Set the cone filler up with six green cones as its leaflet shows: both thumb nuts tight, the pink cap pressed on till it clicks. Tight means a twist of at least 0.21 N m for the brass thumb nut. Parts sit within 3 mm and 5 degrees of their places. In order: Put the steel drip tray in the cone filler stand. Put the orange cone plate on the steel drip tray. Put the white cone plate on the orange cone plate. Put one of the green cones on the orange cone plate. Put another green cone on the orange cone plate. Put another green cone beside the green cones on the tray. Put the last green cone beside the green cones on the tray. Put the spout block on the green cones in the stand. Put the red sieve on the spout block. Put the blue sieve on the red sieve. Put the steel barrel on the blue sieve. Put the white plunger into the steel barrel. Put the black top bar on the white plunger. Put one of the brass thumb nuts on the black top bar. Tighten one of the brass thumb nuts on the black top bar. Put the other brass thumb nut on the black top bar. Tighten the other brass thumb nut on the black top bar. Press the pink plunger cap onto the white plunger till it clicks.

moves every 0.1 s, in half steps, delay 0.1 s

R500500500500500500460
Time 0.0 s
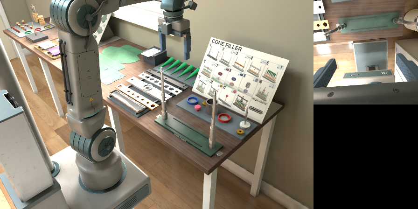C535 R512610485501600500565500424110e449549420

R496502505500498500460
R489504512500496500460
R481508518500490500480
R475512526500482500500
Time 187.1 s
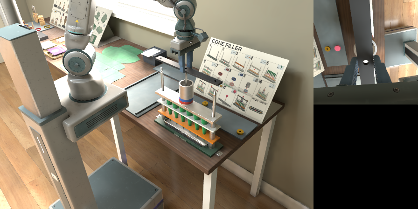C535 R522630485500600499425499434028e447525502

R500534500
R500528500
R500520500
R499514502
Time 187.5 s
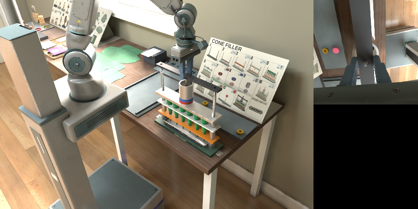C535 R522637485500600499425499434028e450527502

R500510500
R500506500
R500502500
hold
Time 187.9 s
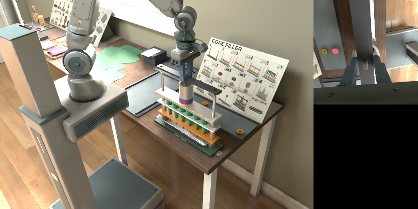C535 R522638485500600499425500434028e451527502

hold
R500504500498500506500
R502508501497500510500e520508495
R504510501
R502510499499500502500
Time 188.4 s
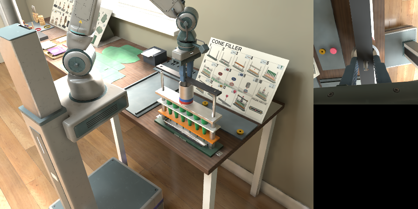C535 R522639485495600498425495434028e454528501

R502512501
R502512501
R500508500502500494500
R498508499503500488500
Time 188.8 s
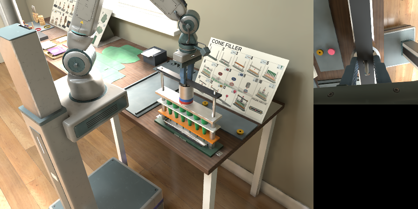C535 R522642485495600498425495434028e455529501

hold
hold
hold
R500500500498500499514
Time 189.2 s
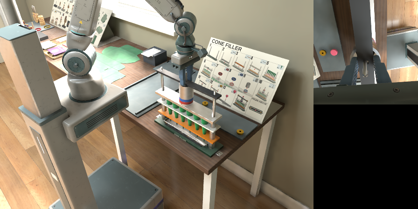C535 R522643485500600499425499434028e454528501

hold
hold
R500500500
hold
hold
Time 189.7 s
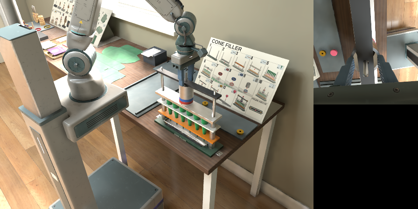C535 R522643485500600499425499434042e454528501

R500488500
R500472500
R499446504502498501500
R496428507502494501500
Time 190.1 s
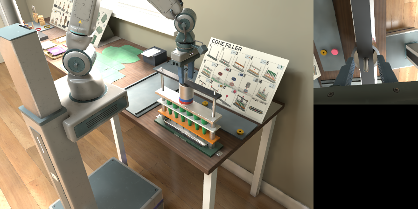C535 R522636485500600499425499434042e450526501

R492424512500486500500
R492434521500478500500
R492456533500470500500
R497480545500462500500
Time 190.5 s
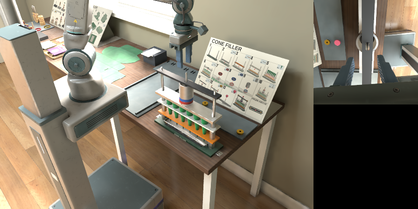C535 R520622490501600499437500423042e441524502

R506512560500456500500
R514540568499454502500
R524562569499458502500
R531574565500462500500
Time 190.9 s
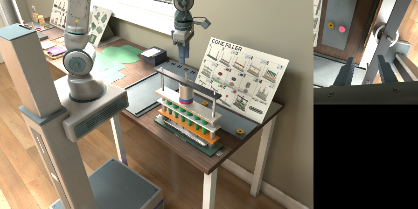C535 R523630504500600499465499406042e446525505

R537580561501466498500
R540582557501470498500
R541582553500474500500
R539582551500474500500
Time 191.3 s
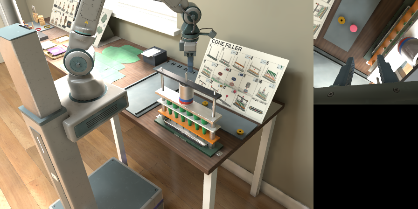C535 R532648517500600499488499401042e463532509

R541584547501474498500
R544584544502474499500
R542586541502476501500
R541588537500478500500e569564514
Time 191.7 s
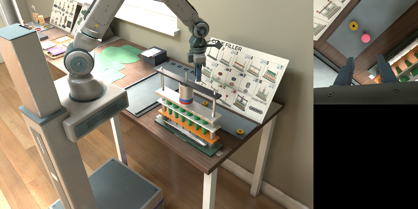C535 R541666527500600500508500400042e479544514

R538592534501480498500
R535592529501482498500
R528590525501488498500
R520582518501494498500
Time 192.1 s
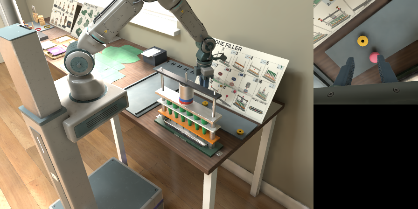C535 R548687534500600500521500402042e493560517

R512560508
R505538504
R502518501
R500504500
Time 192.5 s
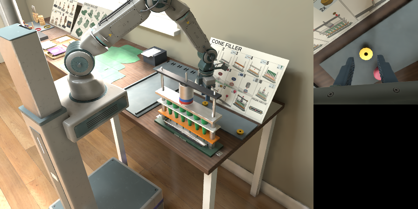C535 R550696536501600500522500402042e497567519

hold
hold
R500510500
R500522500
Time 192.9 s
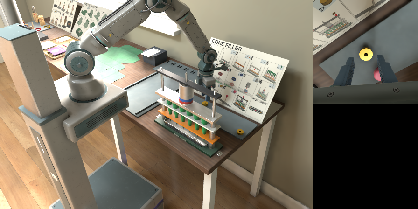C535 R550697536501600500522500402042e497567519

R498534499
R498542501
R500538500
R501526498
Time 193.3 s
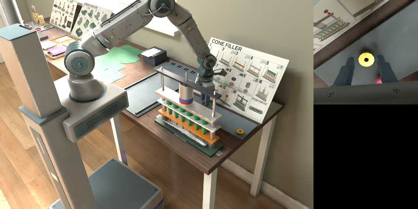C535 R550705536501600500522500402042e500573520

R499512498
hold
hold
R500500500500500500460
R500500500500500500460
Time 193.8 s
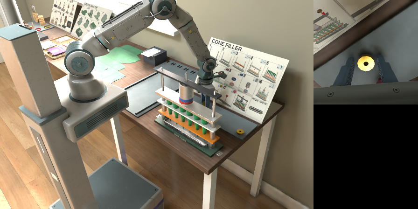C535 R550707536501600500522500402042e501574520

R500500500500500500467
hold
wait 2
R500488500
R500472500
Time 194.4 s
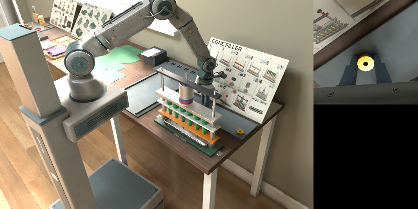C535 R550706536501600500522500402028e501574520

R496446499
R492422498
R484408497500496500500
R476402495499492502500
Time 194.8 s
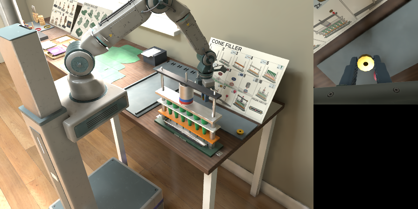C535 R549693535501600500522500402028e494562518

R471402494499486502500
R465402490499480502500
R460404486500474500500
R458406486500470500500
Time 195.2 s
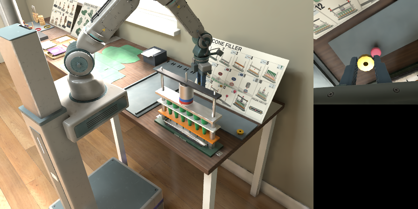C535 R542672534501600500534499406028e481546513

R455410483499468502500
R451412482499466502500
R447414481500464500500
R443416479500464500500
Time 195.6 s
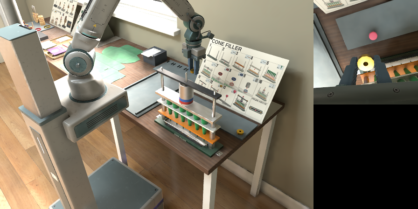C535 R531652530501600500556499417028e464533508

R440418476499462502500
R437422473499458502500
R432430468499452502500
R431438465499448502500
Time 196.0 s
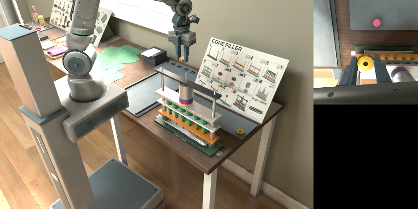C535 R518634525501600500579499438028e443524504

R435454465499444502500
R442468464499444502500
R453484470500448500500
R464496475500454500500
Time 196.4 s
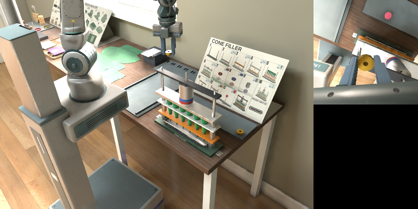C535 R503625518501600500597499476028e426521505

R476504481499462502500
R484508485499470502500
R489512488500480500500
R493512494500490500500
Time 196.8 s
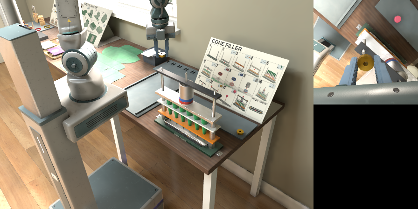C535 R498626514500600501600500502028e423521505

R497508497500496500500
hold
hold
R500498500
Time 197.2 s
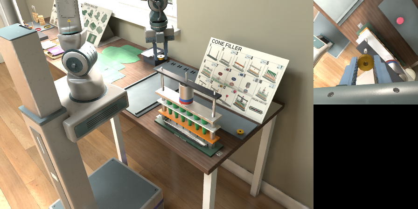C535 R497628513500600501600500505028e423521505

R500500500
R500512500
R499524502
R501534502
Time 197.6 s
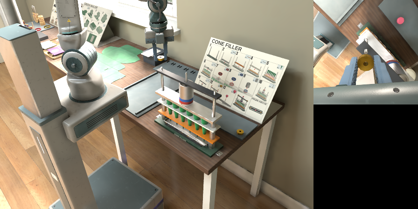C535 R497630513500600501600500505028e425521504

R500540500
R500532500
R500522500
R500516500
